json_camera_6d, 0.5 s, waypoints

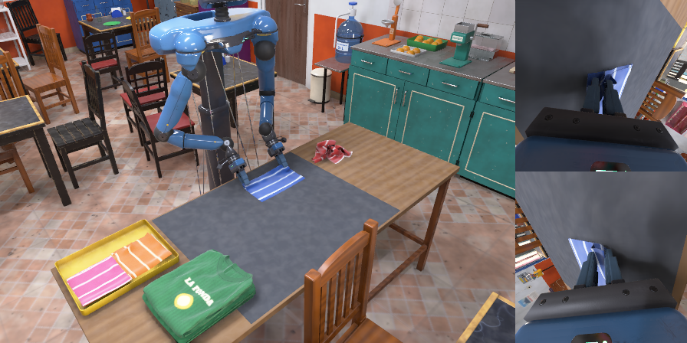R -61 59 1988, 45 89 -6, -42 26 87, 18. L 144 -33 2111, 45 89 -6, 41 -27 -87, 12. Base. Camera 1981, -3 -83 -56
{"right": {"position": [-0.061, 0.059, 1.988], "rotation": [-0.792, 0.363, -0.491, -0.419, 0.263, 0.869], "gripper": 0.018}, "left": {"position": [0.144, -0.033, 2.111], "rotation": [0.794, -0.365, 0.487, 0.410, -0.270, -0.871], "gripper": 0.012}, "base": [0.000, 0.000, 0.000]}

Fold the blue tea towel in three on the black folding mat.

{"right": {"position": [-0.057, 0.058, 1.983], "rotation": [-0.792, 0.364, -0.491, -0.418, 0.264, 0.869], "gripper": 0.016}, "left": {"position": [0.145, -0.035, 2.106], "rotation": [0.794, -0.365, 0.487, 0.410, -0.271, -0.871], "gripper": 0.016}, "base": [0.000, 0.000, 0.000]}
